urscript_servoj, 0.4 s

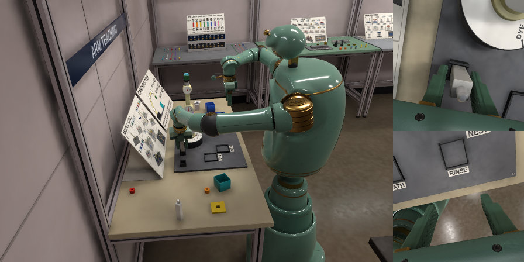R joints 101 75 -93 135 -123 111 13, 333 -300 1056, 1 0 -100, 20 -98 0, 63. L joints 85 1 -100 55 115 -76 -4, 554 -35 911, 3 -22 -98, -98 -21 1, 32. Torso joints 368. Base. Camera 240 1206 1727, 16 -85 -50, -99 -16 -5
servoj([1.7669, 1.3090, -1.6157, 2.3630, -2.1472, 1.9301, 0.2234]) # right
rq_move(110) # right
servoj([1.4860, 0.0221, -1.7428, 0.9516, 2.0044, -1.3291, -0.0675]) # left
rq_move(182) # left
set_torso([0.368])
set_base([0.000, 0.000, 0.0000])

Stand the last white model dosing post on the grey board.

servoj([1.5546, 0.0581, -1.7176, 1.0279, 2.0500, -1.3971, -0.0061]) # left
set_base([0.000, 0.000, -0.0002])
